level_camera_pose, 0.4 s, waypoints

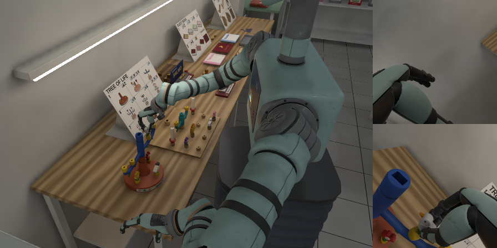R -157 722 936, 0 100 -1, -94 0 34, 9, tips 13 26 105, 19 47 106, 4 49 105. L -120 719 459, -42 91 5, 90 42 -10, 81, tips 13 10 103, 18 -89 104, 3 -90 105. Base. Camera 925, 0 60 80, 100 0 0
R461680484500600499406500534009t500500500i500500500m500500500 L470680365458591505590542490081t500500500i500500500m500500500 B500500500

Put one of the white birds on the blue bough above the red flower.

R460682484499600499406500533000t503516495i498488495m500496498 B501500500
